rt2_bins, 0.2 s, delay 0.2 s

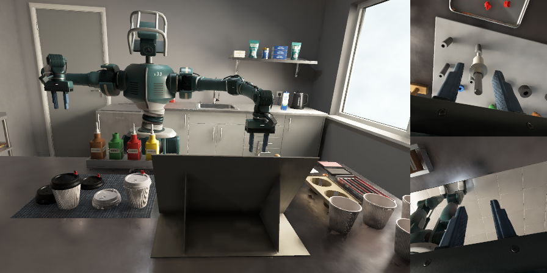R 278 -379 262, 0 0 -100, 1 -100 0, 36. L 548 518 161, 0 0 -100, 1 -100 0, 44. Base. Camera 1460 233 467, -96 7 -27, 6 100 5

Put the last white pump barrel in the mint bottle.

0 128 128 128 128 128 128 172 128 128 128 128 128 128 245 128 128 128
